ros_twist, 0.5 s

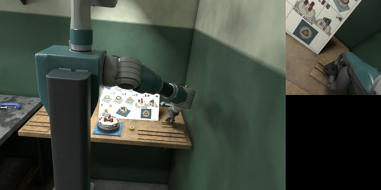R 627 -458 31, 6 -1 -100, 100 4 6, 23, tips 16 21 107, 17 72 108, 6 45 63, -10 43 57, -22 42 51. Base. Camera -720 -205 757, 92 -3 -38, 0 -100 9

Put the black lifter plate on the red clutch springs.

twist: {linear: {x: -0.015, y: 0.000, z: 0.047}, angular: {x: 0.00, y: 0.00, z: 0.00}}
gripper: {position: 0.008}
thumb: {thumb_x: 0.000, thumb_y: 0.000, thumb_z: 0.000}
index: {index_x: 0.000, index_y: 0.000, index_z: 0.000}
middle: {middle_x: 0.000, middle_y: 0.000, middle_z: 0.000}
ring: {ring_x: 0.000, ring_y: 0.000, ring_z: 0.000}
little: {little_x: 0.000, little_y: 0.000, little_z: 0.000}
cmd_vel: {linear: {x: 0.000, y: 0.000}, angular: {z: 0.000}}
